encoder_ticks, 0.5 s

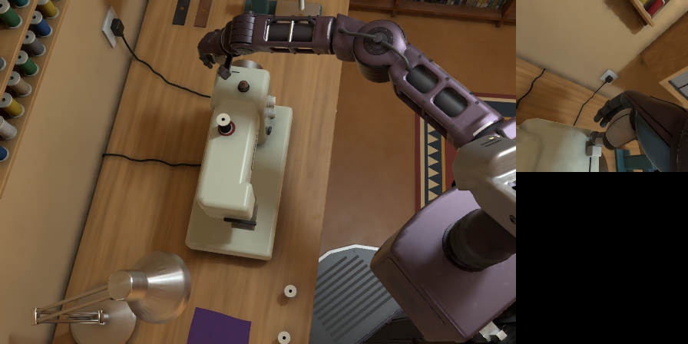R joints 87 4 -107 45 83 -42 30, 680 29 288, 0 -1 -100, 94 34 0, 14, tips 13 25 105, 20 51 105, 5 52 105, -8 34 56, -18 33 50. Torso joints 779. Camera 98 265 1253, 30 -16 -94, -59 -81 -5
3041,2095,826,2561,2989,1570,2385,14,13,25,105,20,51,105,5,52,105,-8,34,56,-18,33,50,779

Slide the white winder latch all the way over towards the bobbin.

3033,2091,827,2552,2987,1574,2380,1,13,32,104,20,46,105,5,47,105,-8,34,56,-18,33,50,779
